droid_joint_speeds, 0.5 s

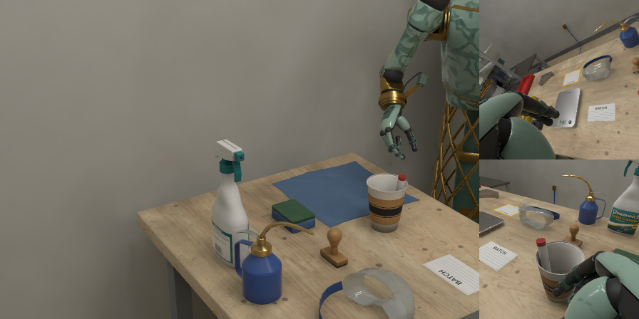R joints 125 -10 -24 135 -33 63 85, 392 -188 1044, 27 59 -76, 82 -56 -14, 19, tips 13 18 104, 13 61 105, 5 37 62. L joints 141 4 84 83 104 86 -102, 377 -35 1298, 0 0 -100, -100 0 0, 81, tips 13 10 103, 18 -89 104, 3 -89 105. Torso joints 827. Camera 1943 -129 1739, -87 -26 -42, -27 96 -3

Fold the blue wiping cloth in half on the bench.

[-0.55, -0.48, 0.57, -0.17, 1.72, -0.20, -0.68, 0.77, 0.000, 0.000, 0.000, 0.000, 0.000, 0.000, 0.000, 0.000, 0.000, 0.00, 0.01, 0.00, 0.02, 0.00, 0.00, 0.01, 0.00, 0.000, 0.000, 0.000, 0.000, 0.000, 0.000, 0.000, 0.000, 0.000, 0.001]
